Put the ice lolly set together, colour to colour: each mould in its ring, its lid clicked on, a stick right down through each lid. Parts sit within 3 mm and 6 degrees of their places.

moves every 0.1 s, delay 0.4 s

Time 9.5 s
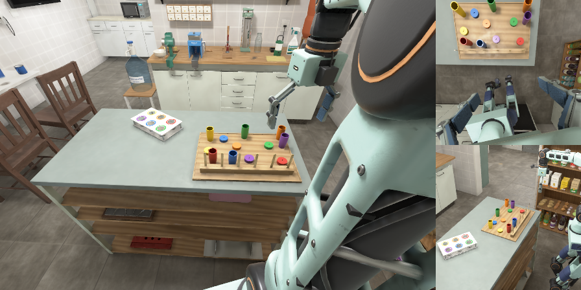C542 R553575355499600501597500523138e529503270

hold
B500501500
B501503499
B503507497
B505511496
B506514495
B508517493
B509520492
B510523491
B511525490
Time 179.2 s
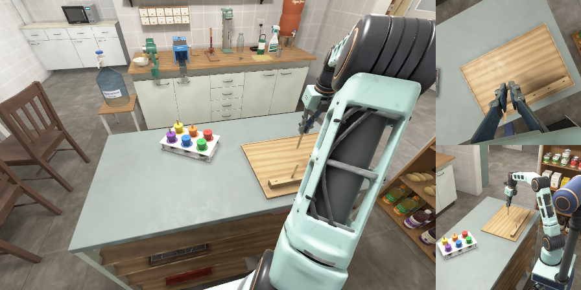C542 R584613401500598517600500501009e551520311

R449494514500506501500
R449495514500506500500
R450496514501506500500
R449495515501506500500
R450495514500505500500
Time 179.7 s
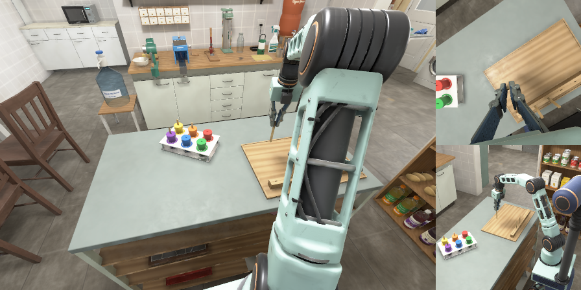C542 R555609409501599517599500490009e539519313

R448496514500505500500
R448496515501506500500
R450496515501505500500
R450496514500505501500
R449497514500505501500
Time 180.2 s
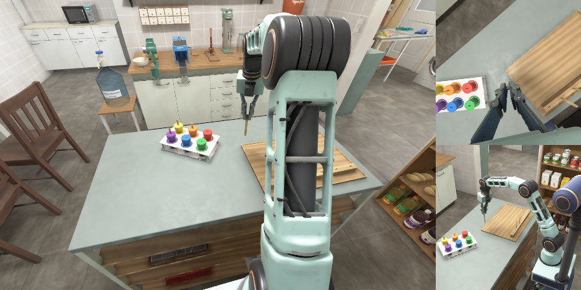C542 R527607416504599517598500479009e527521317

R450497514501505500500
R455499513501504500500
R463501510
R480505506500501501500
R494508502
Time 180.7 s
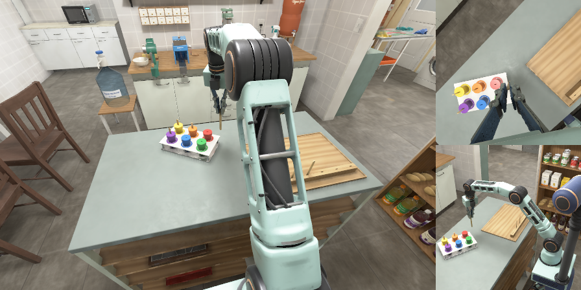C542 R499605424505599516595500469009e515529326

R501507500
R501504500
R500502500
hold
hold
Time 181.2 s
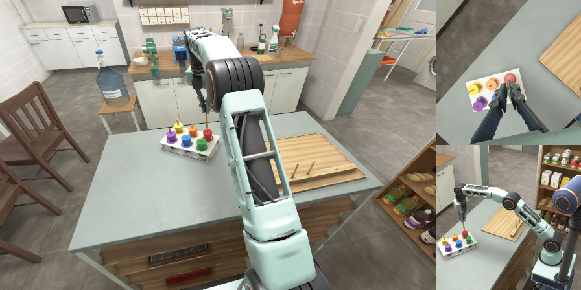C542 R486607428506599516594500466009e506538332

R500500500
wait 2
R500504500
R500508500
R500509500
R500508500
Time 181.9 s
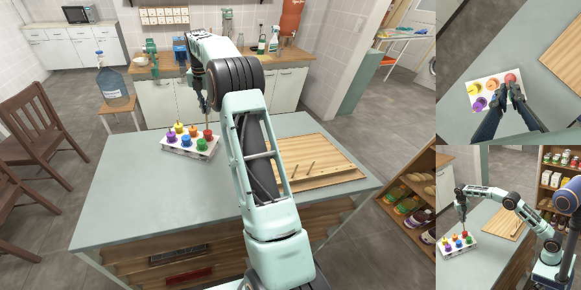C542 R486608428505599516594501466009e507537331

hold
hold
hold
hold
R500507500
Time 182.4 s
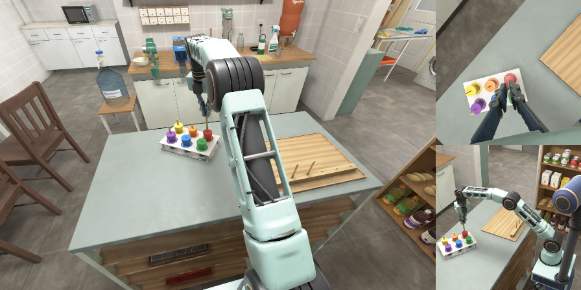C542 R486612428505599516594501466009e506538332

R500515500
R500524500
R500528500
R500529500
R500527500
R500519500
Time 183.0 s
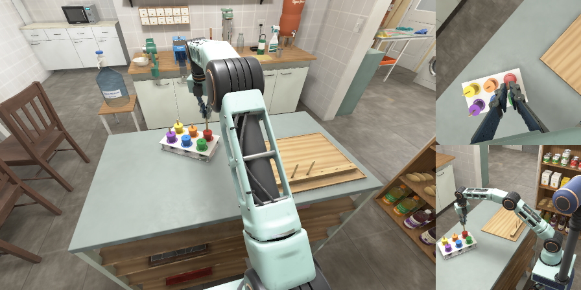C542 R486615428505599516594501466009e506538332

R500512500
R500506499
R500504500
hold
R500500500
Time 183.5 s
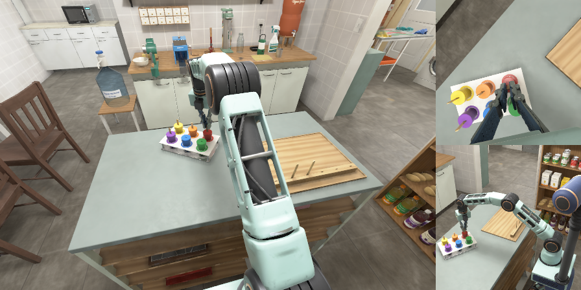C542 R487629428505599516594500466009e506540334

hold
hold
R500501500
R500502500
hold
hold
R500502500500500499519
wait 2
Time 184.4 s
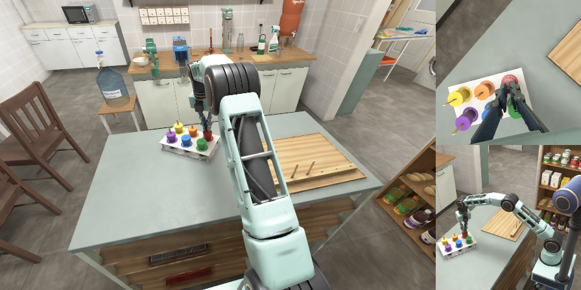C542 R486631428505599516594501466009e506541334

hold
hold
hold
R500494500
R500482500
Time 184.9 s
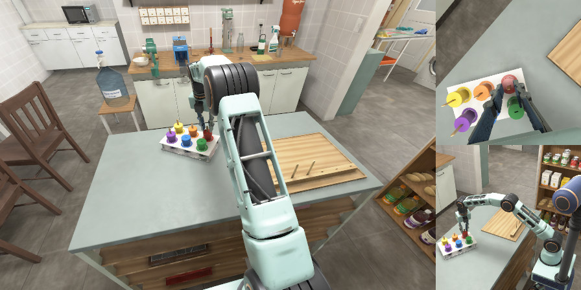C542 R487631428506598516594500466028e505541334

R505477497
R513482491500498500500
R525489483500496500500
R536492476499494500500
R542494472499493500500
R544495471499492500500
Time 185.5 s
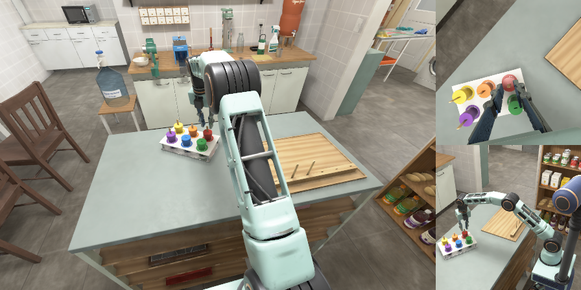C542 R487625427506598517594500466028e506539332

R544496470499491500500
R544497470499491500500
R544497469499491500500
R543497470499491500500
R544498470499491500500
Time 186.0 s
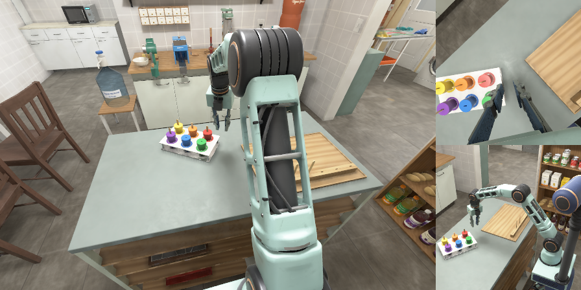C542 R506621414504598517597500477028e517524320

R544499471499491500500
R544499471499491500500
R544499470499491500500
R544499470499491500500
R544499470499491500500
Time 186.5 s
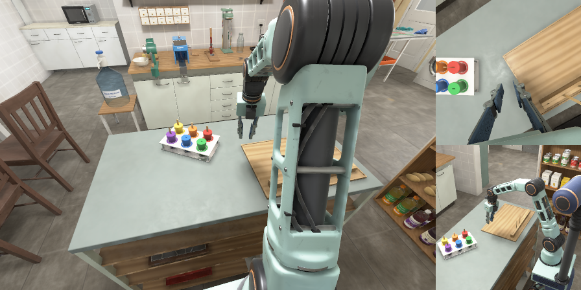C542 R531619398501598518600500494028e529513306

R544500470499492500500
R544501470500492500500
R540502473500493500500
R534503477499494499500
R523505485
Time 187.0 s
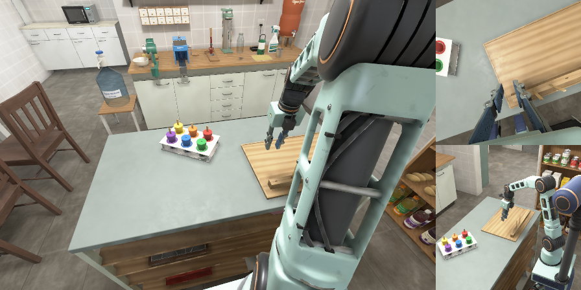C542 R553619383498598518600500510028e536509294

R510506494499499500500
R502506499
R500504500
hold
hold
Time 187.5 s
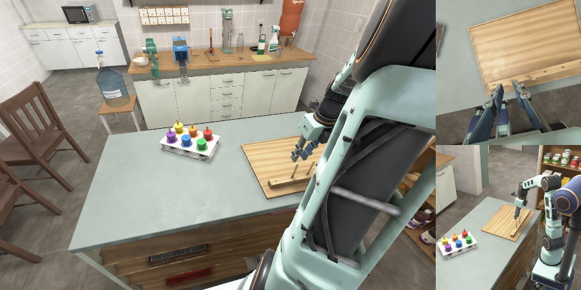C542 R575620368496598517597500523028e541508289

hold
R499511500
R499522500e508504507
R499524501
R500518500
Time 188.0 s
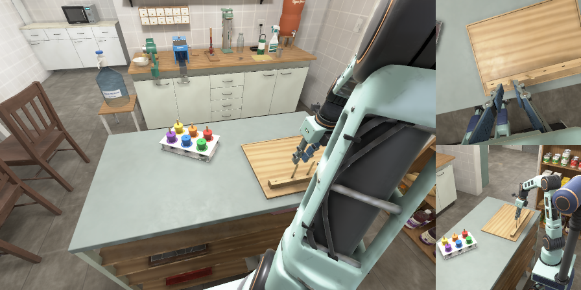C542 R575622368496599517597500523028e542508290

R499510500
hold
hold
R500499500501500500472
hold
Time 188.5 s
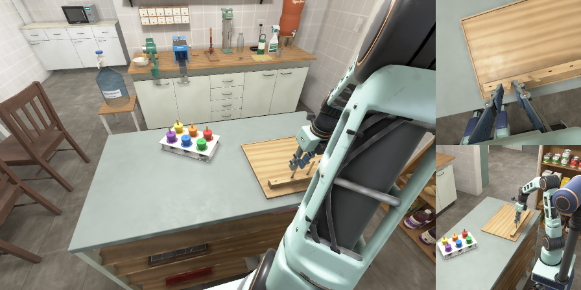C542 R575631368496599516597501523028e545510293

hold
R501500500
hold
hold
hold
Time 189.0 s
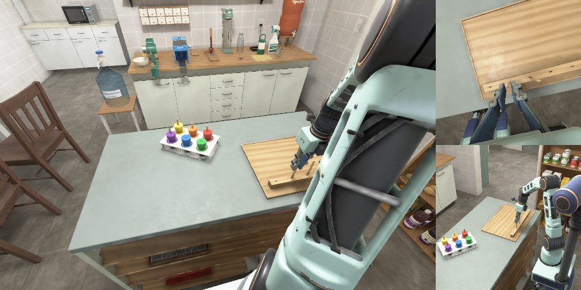C542 R575631368496598517597500523016e545510293

hold
R500488500
R499477500
R494475502
R487480505499502500500
R474484512499504500500
R462486517500505500500
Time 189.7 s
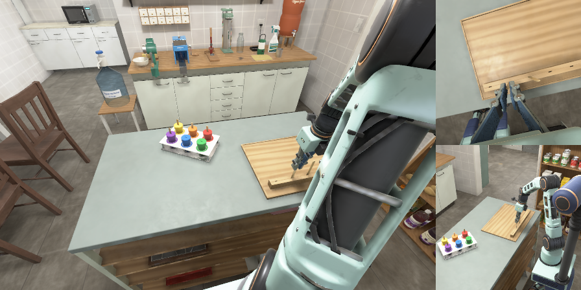C542 R575630368496598517597500523009e544510292

R455489519500505500500
R453490520500506500500
R453491521500507500500
R453492520501507500500
R453492521501507500500
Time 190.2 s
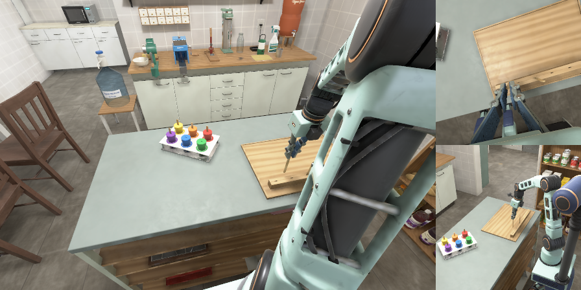C542 R564619373497599517598500518009e538507289

R453492521501507501500
R453493520500508501500
R452493520500508500500
R452493521501508500500
R453493521501508500500
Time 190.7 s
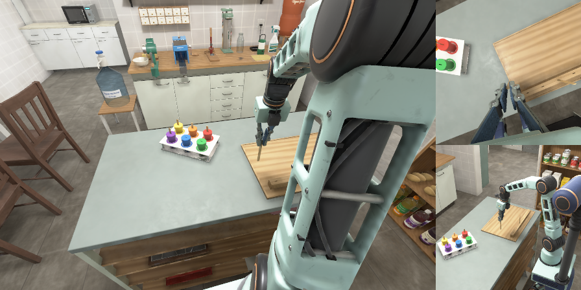C542 R538613384500598517600499505009e532508292

R452493521500508501500
R453494520500507500500
R453495520501507500500
R453495520501507500500
R452494521501507501500
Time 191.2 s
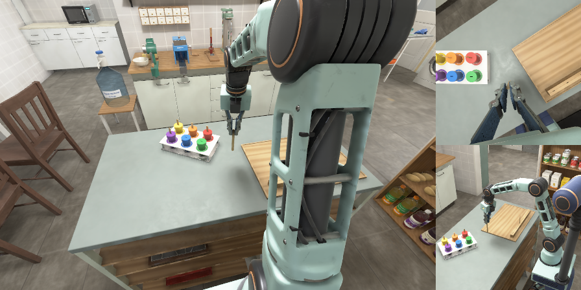C542 R512609395502599517600500490009e524511301

R453495521501507501500
R452495521501506500500
R453496520501506500500
R459498518501505500500
R468501514501504501500
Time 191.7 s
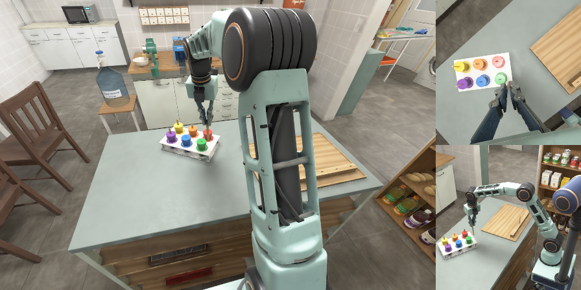C542 R488607405504599516598499478009e513520314

R482505508
R495508503
R500506501
R500504500500500500500
hold
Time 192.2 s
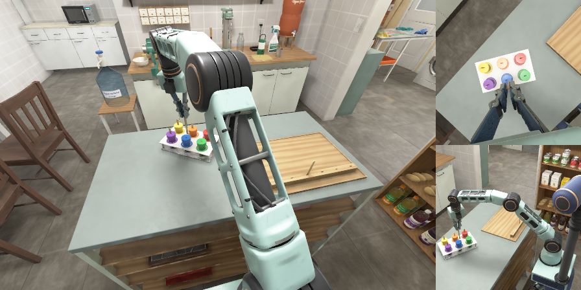C542 R463605416506599516594500466009e498535326

R500501500
hold
hold
R500501500
hold
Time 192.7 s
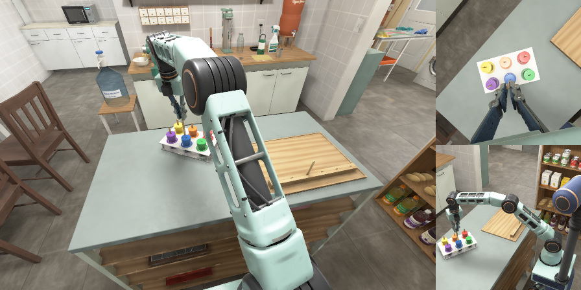C542 R461608417506599516594500466009e497536327

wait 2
R501503500
R501507500
R501508500
R500507500
R500504500
hold
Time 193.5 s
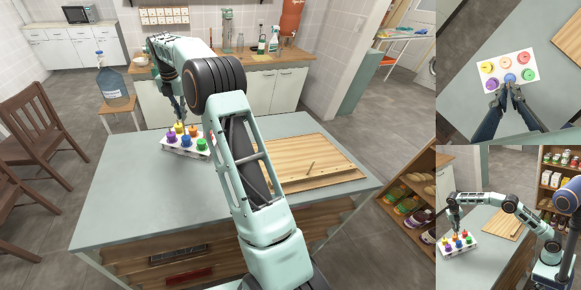C542 R461608417506599516594500466009e497536327

hold
R500498500
R500495500
hold
hold
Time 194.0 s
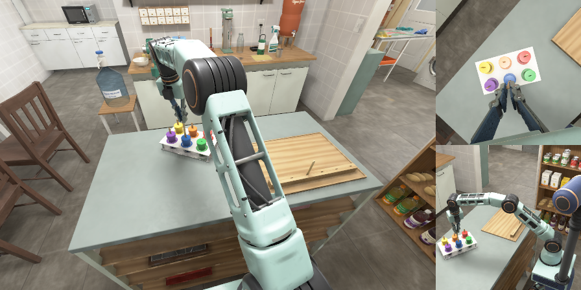C542 R461611417506598517594500466009e498536327

R500503501
R500506501
R500505500
hold
hold
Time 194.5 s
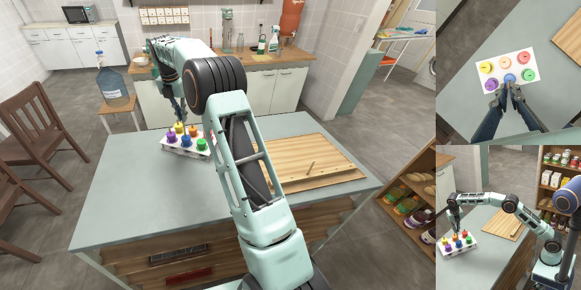C542 R461610417506599516594500466009e498536327

R500507500
R500515500
R500524500
R500529500
R500529500e502505505
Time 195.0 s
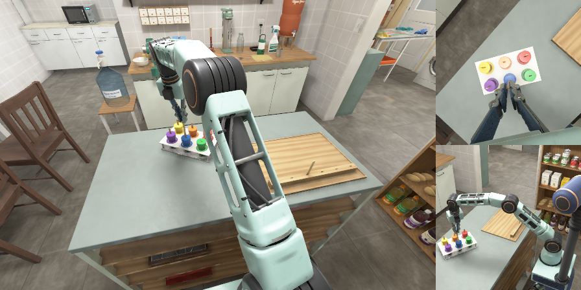C542 R461611417506598516594500466009e497536327

R500526500
R500519500
R500512500
R500507500
R500503500
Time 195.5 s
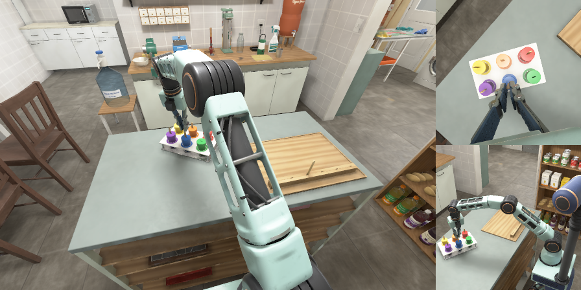C542 R462623417506599516594500466009e497538329

R500501500
hold
hold
R500501500
R500502500
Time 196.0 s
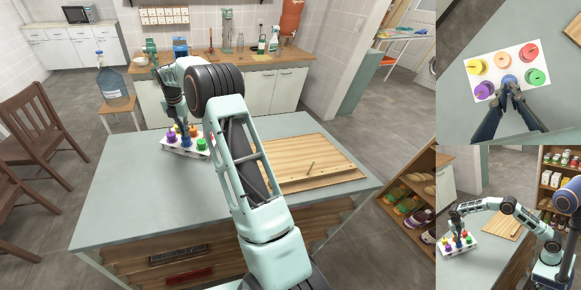C542 R461630417506599516594500466009e497540330

hold
hold
R500502500500500500519
hold
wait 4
R500494500
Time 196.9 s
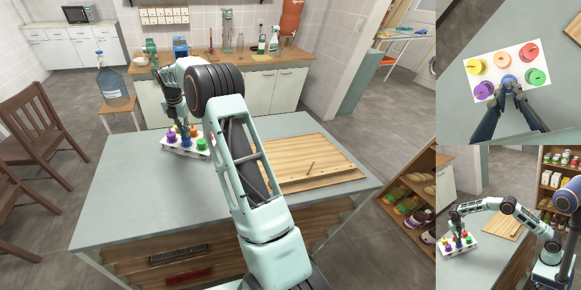C542 R462631417506599516594500466022e497540330

R500482500
R506477498500499500500
R518483493499498500500
R532490489498497500500
R544493486498495500500
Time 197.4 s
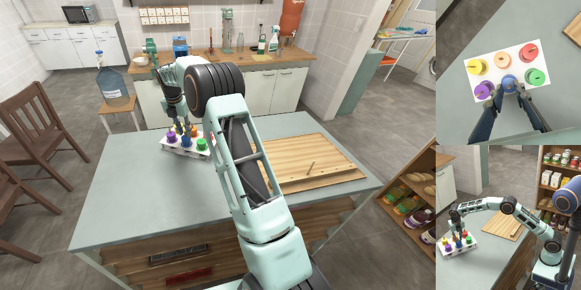C542 R462629417506598516594500466028e497539330

R552495483498494501500
R553496481498494501500
R553497481497493500500
R553497482497493500500
R552497482497493500500
